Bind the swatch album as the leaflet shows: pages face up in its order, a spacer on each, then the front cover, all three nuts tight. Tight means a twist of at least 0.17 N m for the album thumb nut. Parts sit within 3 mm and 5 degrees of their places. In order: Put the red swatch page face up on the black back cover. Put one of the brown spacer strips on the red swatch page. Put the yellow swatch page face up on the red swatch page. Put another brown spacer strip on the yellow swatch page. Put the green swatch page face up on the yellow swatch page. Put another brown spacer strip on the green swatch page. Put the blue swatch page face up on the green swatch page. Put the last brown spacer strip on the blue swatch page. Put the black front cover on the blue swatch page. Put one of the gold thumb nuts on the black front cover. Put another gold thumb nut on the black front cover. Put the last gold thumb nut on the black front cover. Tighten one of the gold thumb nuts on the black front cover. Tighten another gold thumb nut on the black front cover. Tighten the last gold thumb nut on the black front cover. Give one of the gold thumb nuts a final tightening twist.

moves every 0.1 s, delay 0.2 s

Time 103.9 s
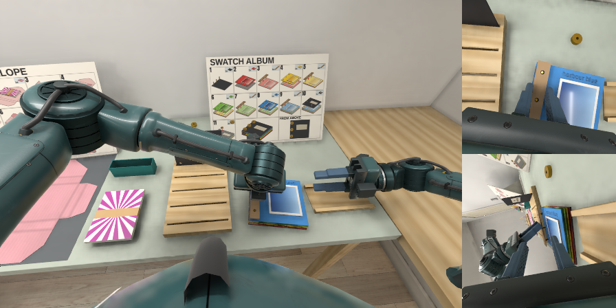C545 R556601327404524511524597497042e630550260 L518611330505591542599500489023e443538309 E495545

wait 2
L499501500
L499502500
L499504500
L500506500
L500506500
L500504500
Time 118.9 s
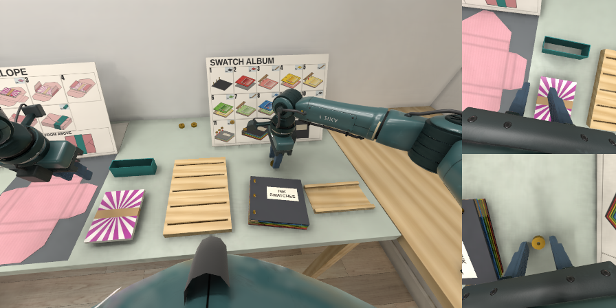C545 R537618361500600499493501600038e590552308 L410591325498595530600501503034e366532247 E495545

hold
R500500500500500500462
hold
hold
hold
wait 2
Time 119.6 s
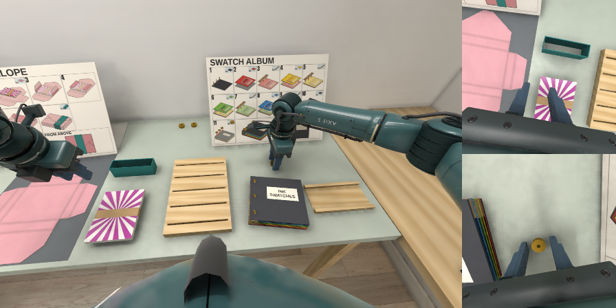C545 R537620361500600499493501600037e590553308 L410591325498595530600501503034e366532247 E495545

hold
hold
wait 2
R500494500e501493501
R500487500500499500500
R499478499500496500500
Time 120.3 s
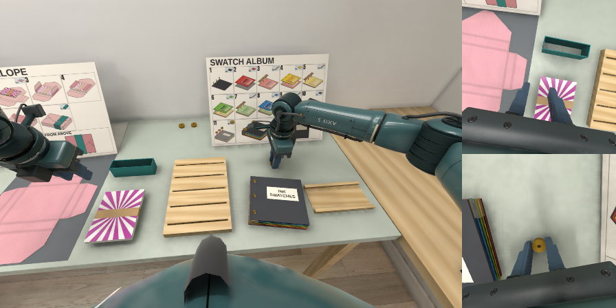C545 R537620361500600499493501600023e590553308 L410591325498595530600501503034e366532248 E495545

R498475497500491500500
R494478493500479500500
R490486489500466500500
R487492486500458500500
R486494484500455500500
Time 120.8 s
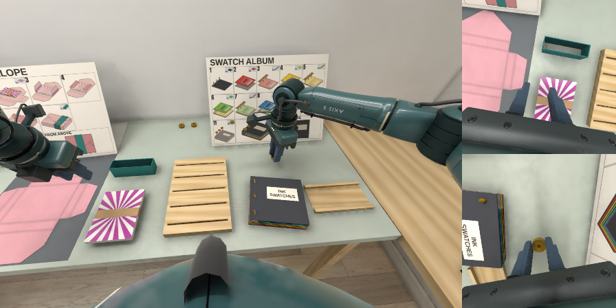C545 R535609358500600500464500593023e591547309 L410591325498595530600501503034e366532248 E495545

R486495484500454500500
R486495484500453500500
R487495484500453500500
R488495484500454500500
R488495484499453500500
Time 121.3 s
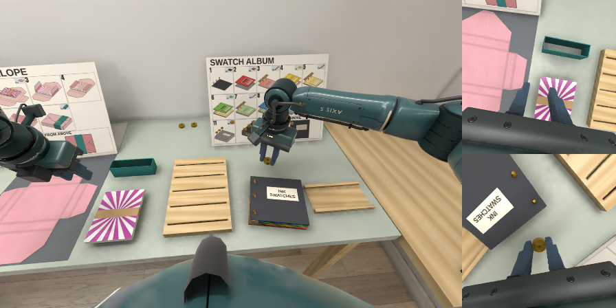C545 R528606351500600500410500544023e591546309 L410591325498595530600501503034e366532248 E495545

R487495484499453500500
R487494484500454500500
R488494484500454500500
R488496485500455500500
R489499486500459500500
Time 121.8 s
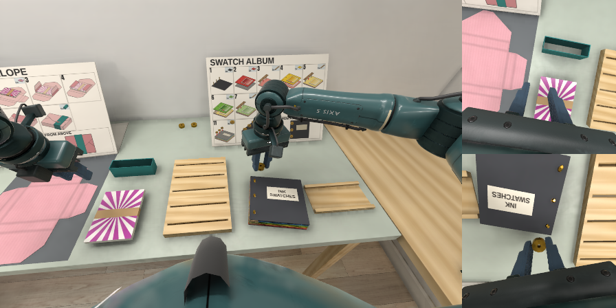C545 R520603342500600500411500455023e589544310 L410591325498595530600501503034e366532248 E495545

R492505490500471500500
R495510494500483500500
R498512498
R500510500500498500500
R500506500
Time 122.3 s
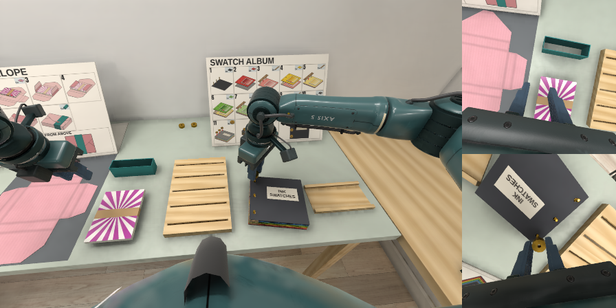C545 R517605337500600500440500420023e587545311 L410591325498595530600501503034e366532248 E495545

R500502500
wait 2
R501501501
R501502501
R502504500
R502505500
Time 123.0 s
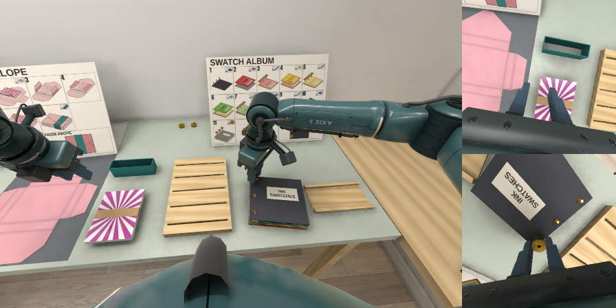C545 R517608337500600500440500420023e587546311 L410591325498595530600501503034e366532248 E495545

R501506500
R500506501e500500500
R500505500e498498501
R500503500
R500502500
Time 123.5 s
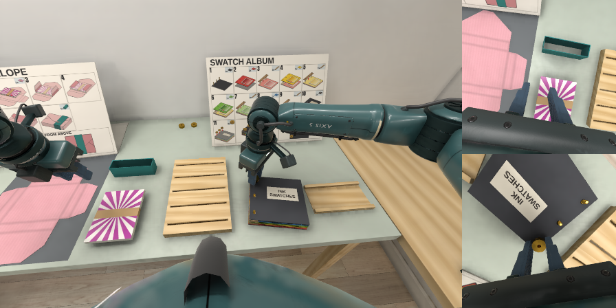C545 R517610337500600500440500420023e587547311 L410591325498595530600501503034e366532247 E495545

hold
hold
R499501500
R499502501500504500500
R499502500500524500500
R499502500500546500500
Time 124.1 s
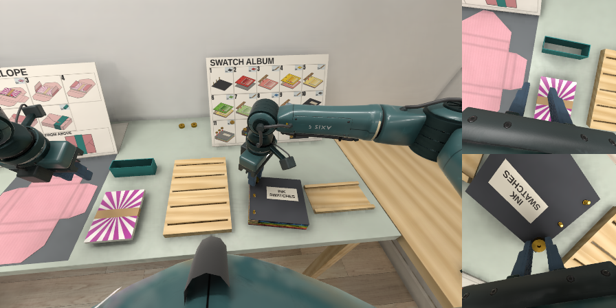C545 R517611337500600500440501420023e587547311 L410591325498595530600501503034e366532248 E495545

R499502500500558500500
R499502499500560500500
R499502500500561501500
R499502500500561501500
R500502500500561500500
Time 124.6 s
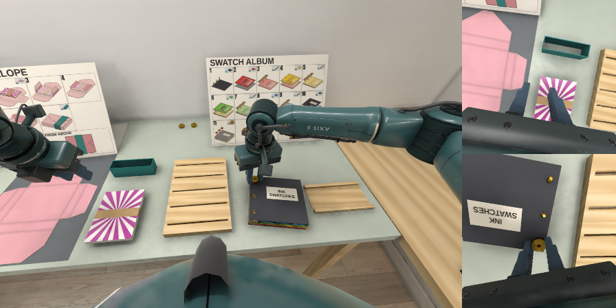C545 R517612338501600500400501494022e587549310 L410591325498595530600501503034e366532248 E495545

R500502500500561500500
R499502500500561500500
R499502500500561500500
R499502501500562501500
R499502501500561501500
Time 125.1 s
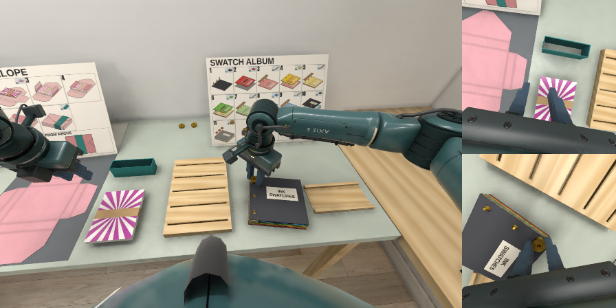C545 R518612338501600499439501579022e587552310 L410591325498595530600501503034e366532248 E495545

R499502501500560500500
R499502500500560500500e498504500
R500502500500561500500
R500502501500562500500
R500502501500561500500
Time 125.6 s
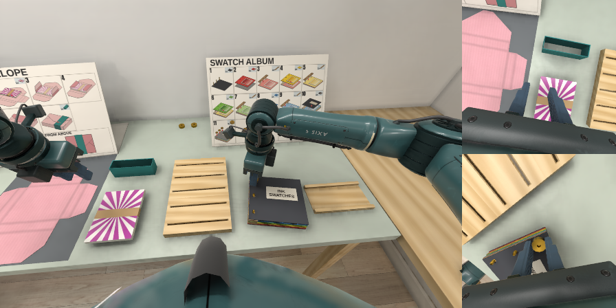C545 R518612337500600499551501586022e587555309 L410591325498595530600501503034e366532248 E495545

R500502501500562500500
R500502500500561500500
R501502500500561500500
R501502500500562500500
R501502500500561500500
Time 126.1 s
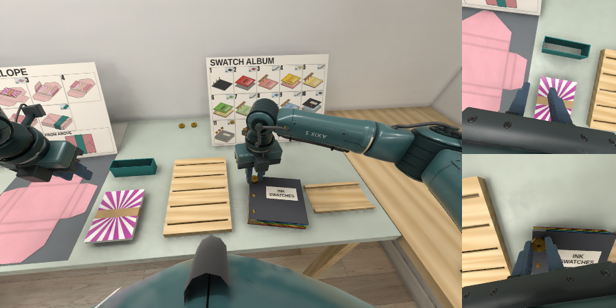C545 R518612337499600500600501506022e587558309 L410591325498595530600501503034e366532248 E495545

R501502500500561500500
R501502499500561500500
R501501499500561500500
R501501499499557500514e499506498
R500500499499537500500
